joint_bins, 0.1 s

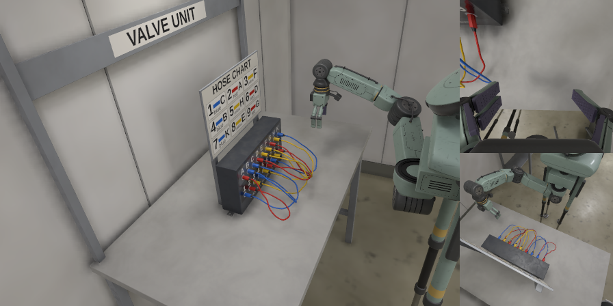R joints 82 110 -74 74 107 -110 -2, 638 -371 171, 1 0 -100, 1 -100 0, 120. Torso joints 589. Base. Camera 267 990 934, 46 -70 -54, -87 -48 -11

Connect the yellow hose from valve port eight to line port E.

129 128 128 126 127 127 125 255 127 128 128 128
